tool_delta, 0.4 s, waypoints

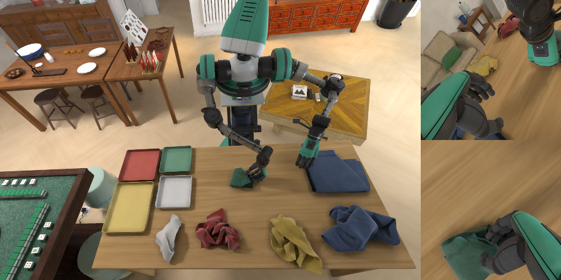R 123 1055 554, -70 70 -14, 68 72 14, 27, tips 15 26 124, 21 68 125, 4 68 125, -13 68 121, -28 70 109. L 371 914 548, 0 100 0, 51 0 86, 44, tips 15 -17 124, 21 -76 125, 4 -77 125, -12 -76 122, -28 -79 109. Base. Camera 1108, -7 79 61, 100 9 0

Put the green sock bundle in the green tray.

R499493475494500501499t500500500i500500500m500501500r500500500l500500500 L500500500500500500501t500500500i500500500m500500500r500500500l500500500 B500500500
